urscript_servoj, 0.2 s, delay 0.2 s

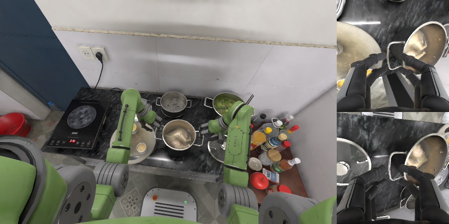R joints 6 -22 55 78 144 144 35, 439 -149 908, 1 34 -94, 1 94 34, 29, tips 19 -23 147, 18 22 146, -18 22 147, -18 -22 147. L joints 2 -27 74 57 69 -132 135, 453 126 909, -1 -34 -94, -10 -94 34, 29, tips 18 23 147, 18 -22 146, -18 -22 146, -18 22 146. Torso joints 761. Base. Camera 103 9 1596, 56 7 -83, 12 -99 0
servoj([0.1003, -0.3863, 0.9599, 1.3629, 2.5149, 2.5143, 0.6148]) # right
rq_move(197) # right
set_thumb([0.019, -0.023, 0.147]) # right
set_index([0.018, 0.022, 0.146]) # right
set_middle([-0.018, 0.022, 0.147]) # right
set_ring([-0.018, -0.022, 0.147]) # right
servoj([0.0352, -0.4762, 1.2900, 0.9974, 1.1956, -2.2979, 2.3640]) # left
rq_move(197) # left
set_thumb([0.018, 0.023, 0.147]) # left
set_index([0.018, -0.022, 0.146]) # left
set_middle([-0.018, -0.022, 0.146]) # left
set_ring([-0.018, 0.022, 0.146]) # left
set_torso([0.761])
set_base([0.000, 0.000, 0.0000])

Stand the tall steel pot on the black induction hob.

servoj([0.0794, -0.3905, 0.9936, 1.3220, 2.4951, 2.5112, 0.4301]) # right
rq_move(93) # right
set_thumb([0.019, -0.051, 0.147]) # right
set_index([0.018, 0.051, 0.147]) # right
set_middle([-0.018, 0.051, 0.147]) # right
set_ring([-0.018, -0.051, 0.147]) # right
servoj([0.0259, -0.4534, 1.2627, 1.0099, 1.2059, -2.3271, 2.2004]) # left
rq_move(92) # left
set_thumb([0.018, 0.051, 0.147]) # left
set_index([0.018, -0.051, 0.146]) # left
set_middle([-0.018, -0.051, 0.147]) # left
set_ring([-0.018, 0.050, 0.147]) # left
